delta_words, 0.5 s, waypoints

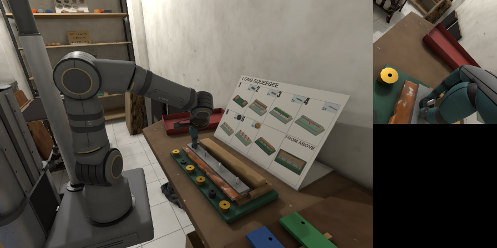R 13 366 645, 0 100 2, -10 -2 99, 9, tips 13 22 105, 13 50 106, 5 36 61. Base. Camera 1280, -2 40 91, 100 5 0

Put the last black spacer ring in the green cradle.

R right 1 up 21 near 1 close 9t501512497i502488496m500500495 B500500500
